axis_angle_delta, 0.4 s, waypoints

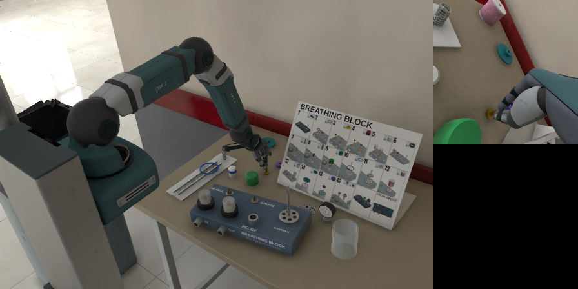R 670 6 39, 7 -23 -97, 95 31 0, 0, tips 15 36 124, 16 54 126, 6 43 69. Base. Camera -354 -816 996, 58 61 -54, 66 -74 -12

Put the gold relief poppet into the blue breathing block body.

position: -0.9 -0.6 4.9; rotation: -0.08 -0.05 -1.00 0.5; thumb: 0.1 0.9 -0.3; index: 0.1 -0.8 -0.3; middle: 0.0 0.1 -0.4
